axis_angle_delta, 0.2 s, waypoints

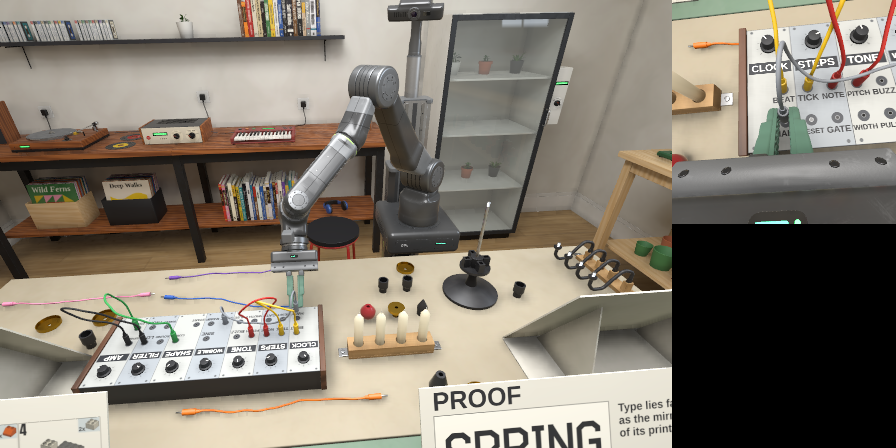R 542 -432 104, 66 0 -75, 1 -100 0, 10. Base. Camera 1175 -364 668, -87 4 -49, 6 100 -2

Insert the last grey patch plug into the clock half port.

position: 0.2 0.0 -0.4; rotation: 0.20 -0.94 0.28 1.4; gripper: 0.0
base: 0.0 0.0 0.0
